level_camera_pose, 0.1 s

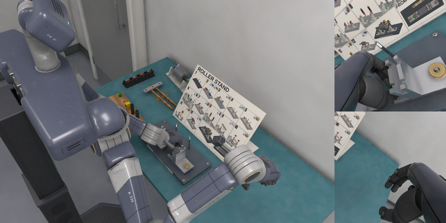R 250 762 460, 0 100 0, 79 0 61, 37, tips 15 21 124, 24 73 125, 6 73 125, -10 41 66, -22 39 59. L 30 1067 800, 1 100 1, -68 1 -74, 10, tips 14 -33 124, 24 -57 125, 7 -58 126, -10 -43 56, -22 -42 51. Base. Camera 1130, 0 71 70, 100 0 0
R563691365500600500579500561037t500500500i500500500m500500500r500500500l500500500 L508767450501600501432501426010t500500500i500500500m500500500r500500500l500500500 B500500500

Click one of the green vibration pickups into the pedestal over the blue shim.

Rm501499500 L508766450501600501432501426013t500502500i500498500m499498500r500501500
